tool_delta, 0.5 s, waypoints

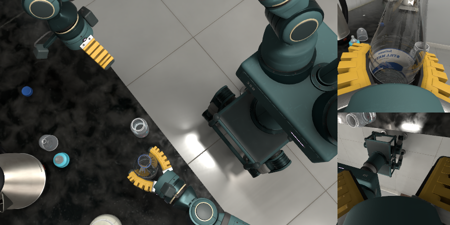R -187 708 300, 30 93 -21, -69 36 63, 87. L -72 812 36, -76 10 64, 65 9 75, 57. Camera 950, 0 98 21, 100 0 0

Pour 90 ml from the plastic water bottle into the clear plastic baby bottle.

R500500500 L472495506502501491483
